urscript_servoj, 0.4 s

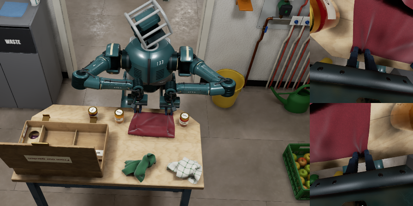R joints 109 27 -101 129 102 -78 99, 293 -57 13, 1 0 -100, 0 -100 0, 19. L joints 100 42 -93 134 98 -88 91, 301 123 13, 0 0 -100, 0 -100 0, 19. Torso joints 254. Base. Camera 1601 23 1586, -66 1 -75, -2 100 3
servoj([1.9033, 0.4650, -1.7549, 2.2533, 1.7779, -1.3647, 1.7361]) # right
rq_move(212) # right
servoj([1.7456, 0.7376, -1.6200, 2.3371, 1.7160, -1.5345, 1.5923]) # left
rq_move(212) # left
set_torso([0.254])
set_base([0.000, 0.000, 0.0000])

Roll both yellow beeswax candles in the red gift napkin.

servoj([1.8934, 0.4545, -1.7567, 2.2406, 1.7752, -1.3583, 1.7334]) # right
rq_move(232) # right
servoj([1.7393, 0.7249, -1.6239, 2.3351, 1.7042, -1.5275, 1.6029]) # left
rq_move(231) # left
set_base([0.000, 0.000, 0.0001])
